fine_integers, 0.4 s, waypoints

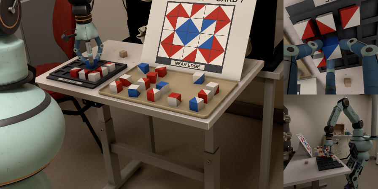R 463 168 791, 0 0 -100, 71 70 0, 35, tips 0 -25 146, 22 13 146, -22 12 146. Base. Camera -538 -780 1312, 72 52 -45, 55 -83 -9
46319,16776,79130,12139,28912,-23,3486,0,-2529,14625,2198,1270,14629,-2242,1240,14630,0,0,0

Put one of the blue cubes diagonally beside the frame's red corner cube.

46360,16763,76948,12106,28837,-87,1977,0,-2136,14489,1679,1010,14399,-1797,910,14439,-20,11,2
